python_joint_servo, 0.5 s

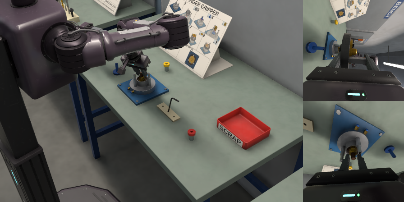R joints 92 27 -111 113 -59 -28 -30, 466 -30 89, 40 14 -91, -35 94 -1, 24. L joints 72 78 -123 103 32 48 -21, 451 203 169, 35 -94 -2, 1 -2 100, 68. Torso joints 824. Base. Camera -332 -1035 963, 50 60 -63, 74 -67 -4
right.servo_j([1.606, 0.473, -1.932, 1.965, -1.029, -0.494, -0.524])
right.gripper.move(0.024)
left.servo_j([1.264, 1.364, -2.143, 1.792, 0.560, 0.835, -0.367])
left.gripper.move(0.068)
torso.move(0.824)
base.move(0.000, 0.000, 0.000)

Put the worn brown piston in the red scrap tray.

right.servo_j([1.624, 0.478, -1.914, 1.983, -1.056, -0.479, -0.505])
right.gripper.move(0.000)
left.servo_j([1.246, 1.358, -2.137, 1.787, 0.599, 0.842, -0.350])
left.gripper.move(0.028)
